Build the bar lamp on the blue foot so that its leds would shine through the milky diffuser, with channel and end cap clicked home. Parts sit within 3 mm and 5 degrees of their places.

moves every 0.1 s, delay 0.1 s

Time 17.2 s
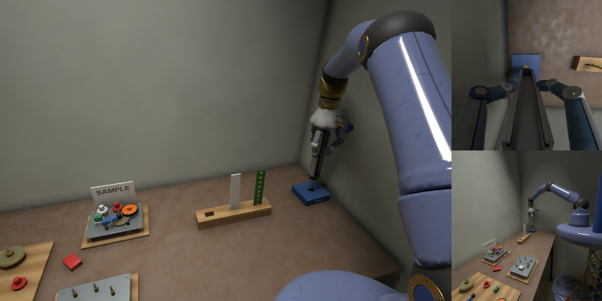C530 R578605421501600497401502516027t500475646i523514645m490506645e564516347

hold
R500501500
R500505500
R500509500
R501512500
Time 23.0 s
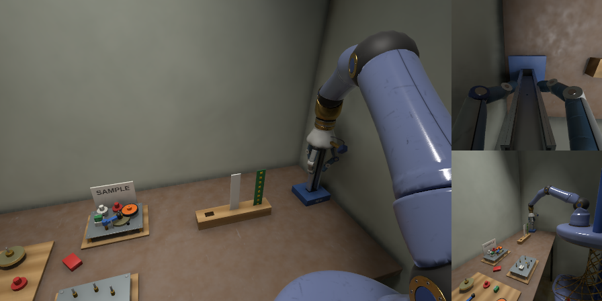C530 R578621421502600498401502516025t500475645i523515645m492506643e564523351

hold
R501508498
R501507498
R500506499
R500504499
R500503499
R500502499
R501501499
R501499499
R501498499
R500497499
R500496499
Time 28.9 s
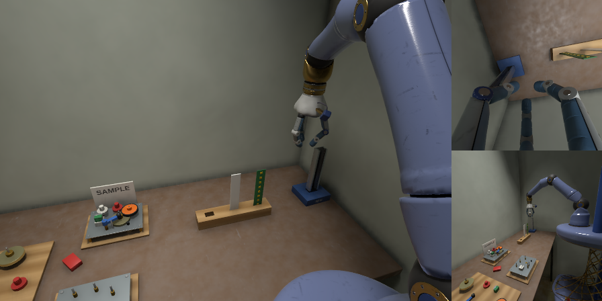C530 R560592413501600498409502542029t500477647i519511647m480511647e555504337

R479500491500513500500
R480501492500513500500
R481501493500513500500
R480502492500513500500
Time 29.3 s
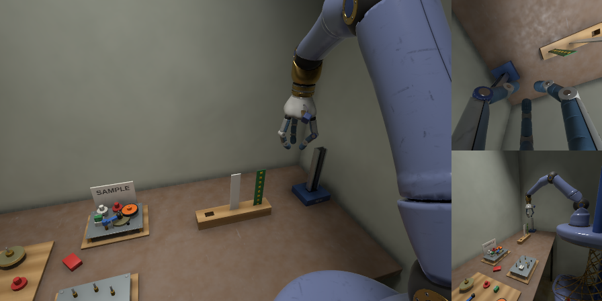C530 R552592409501600499420502559029t500477647i519511647m480511647e549502334

R479502491500513500500
R480502491500514500500
R480501492500513501500
R480501492501513501500
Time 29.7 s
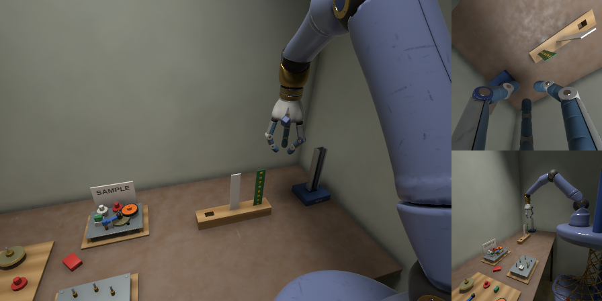C530 R543593405501600499434501575029t500477647i519511647m480511647e545500331

R480503491500513500500
R480503491500513500500
R480504492500513500500
R481504492500513500500
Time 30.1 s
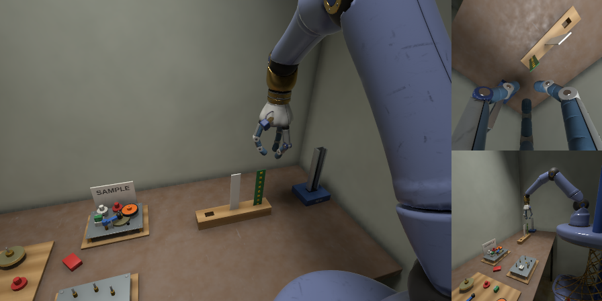C530 R534594401500600499450501587029t500477647i519511647m480511647e540498327

R484507493500512500500
R488510495500511500500
R494512497500509500500
R498512498501506500500
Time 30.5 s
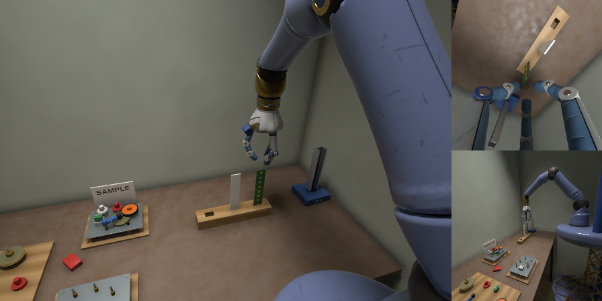C530 R527598398501600499466501594029t500477647i519511647m480511647e536499326

R499511499
R500508500500501500500
R500505500
R500503500
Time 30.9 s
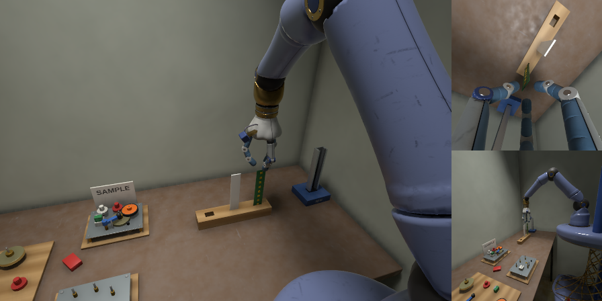C530 R527602398501600500470500596029t500477647i519511647m480511647e535500327

R500501500
hold
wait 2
R500501500t500505500i496498500m504498500
R500503500t500507498i492495497m508496497
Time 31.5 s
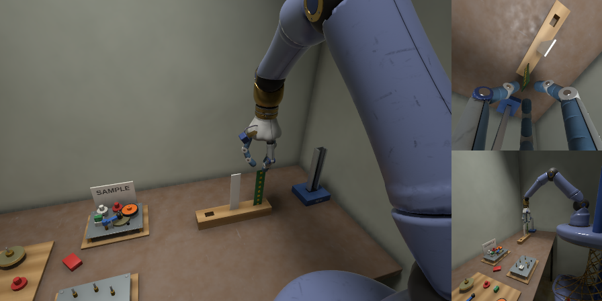C530 R527603398501600500470500595029t500477647i519511647m480511647e535500327

R500506501t500502500i498499500m502499500
R501507501t500503499i496497498m504498498
R501508501t500510496i488493494m512493494
R501508500t500502499i498499499m502499499
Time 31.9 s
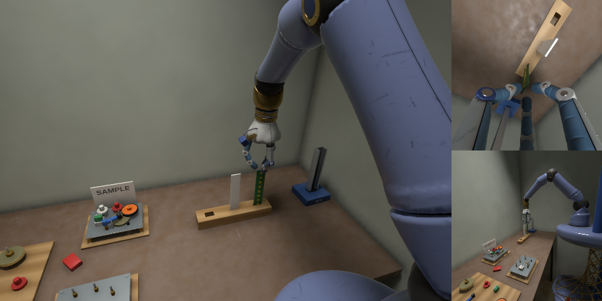C530 R527606398501600500470500595018t500483646i514508645m485509645e534501328

R500508500t500506497i492495496m508496496
R500508500t500494503i507504504m493504504
R501506500
R501504500t500494503i508505504
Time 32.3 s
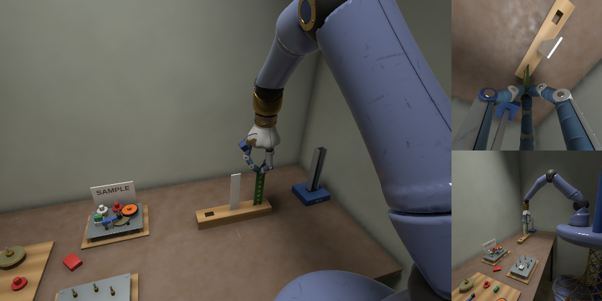C530 R527609398501600500470500595009t500486645i510506644m490506644e534503330

R500502500
Ri502501501
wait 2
Rt500505500i495497500m503498501
hold
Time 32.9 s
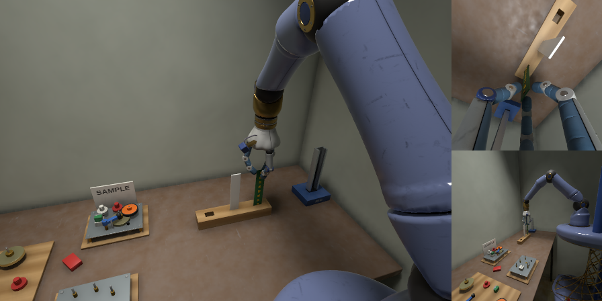C530 R527610398501600500470500595020t500482647i516509647m485509646e534503330

Rt500505500i495497500m504498500
Rt500505500i495497500m505497500
Rt500505500i495497500m505497500
Rt500505500i495497500m505497500
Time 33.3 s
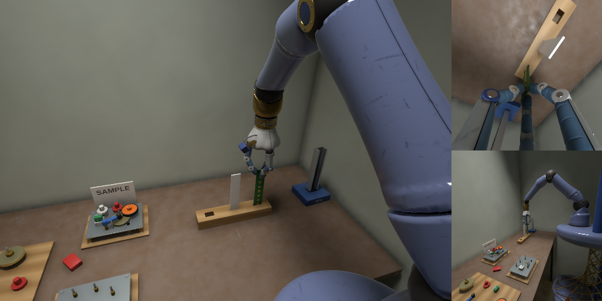C530 R527610398501600500470500595010t500487647i511506647m488507647e534503330

Rt500500499i499499499m506497499
Rt500502499i497498499
Rt500507497i493495496m506496496
Rt500512495i488492493m509494494
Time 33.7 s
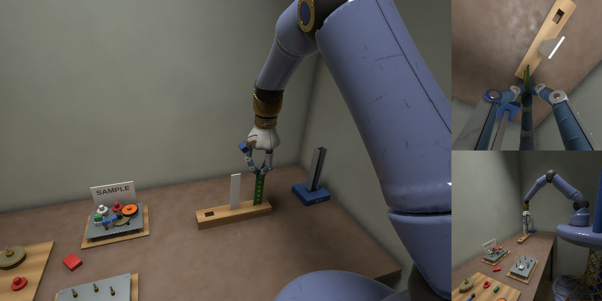C530 R527610398501600500470500595004t500488647i508505647m493505647e534503330

Rt500514493i485490490m512492491
hold
Ri487490491m511491492
Rt500512494
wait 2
R500498500
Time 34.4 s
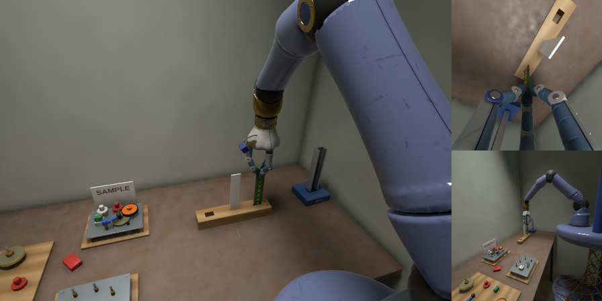C530 R527610398501600500470500595000t500491647i506504647m494505646e534503330

R500497500
R500495500
R500494500
R500492500i488489491m510490492
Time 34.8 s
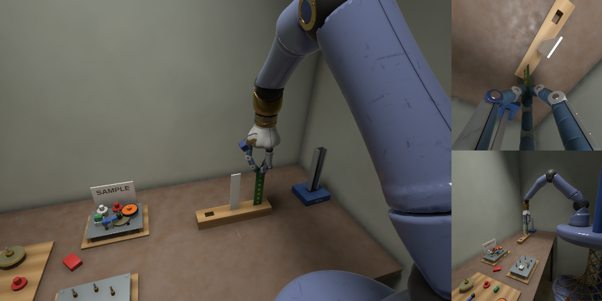C530 R527608398501600500470500595000t500491647i506504647m494505646e534503330

R500491500
R500490500
R501490500
R501490500
